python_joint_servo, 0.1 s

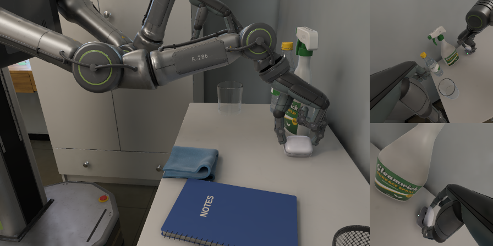R joints 62 11 43 3 -67 8, 920 -230 43, 0 -11 -99, 100 1 0, 35, tips 17 20 148, 19 91 149, 8 54 74, -12 51 67, -26 50 60. L joints 55 -10 100 -14 -116 12, 708 45 207, 0 0 -100, -100 0 0, 114, tips 18 13 147, 25 -124 148, 5 -124 149, -15 -125 145, -33 -123 122. Torso joints 648. Camera 757 -850 364, -15 89 -42, 99 15 -4
right.servo_j([1.083, 0.187, 0.756, 0.052, -1.177, 0.135])
right.gripper.move(0.035)
right.move_thumb(0.017, 0.020, 0.148)
right.move_index(0.019, 0.091, 0.149)
right.move_middle(0.008, 0.054, 0.074)
right.move_ring(-0.012, 0.051, 0.067)
right.move_little(-0.026, 0.050, 0.060)
left.servo_j([0.963, -0.170, 1.745, -0.238, -2.022, 0.212])
left.gripper.move(0.114)
left.move_thumb(0.018, 0.013, 0.147)
left.move_index(0.025, -0.124, 0.148)
left.move_middle(0.005, -0.124, 0.149)
left.move_ring(-0.015, -0.125, 0.145)
left.move_little(-0.033, -0.123, 0.122)
torso.move(0.648)

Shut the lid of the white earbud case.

right.servo_j([1.071, 0.205, 0.743, 0.152, -1.145, 0.142])
right.gripper.move(0.020)
right.move_thumb(0.020, 0.040, 0.144)
right.move_index(0.020, 0.070, 0.145)
right.move_middle(0.008, 0.054, 0.075)
right.move_ring(-0.012, 0.050, 0.067)
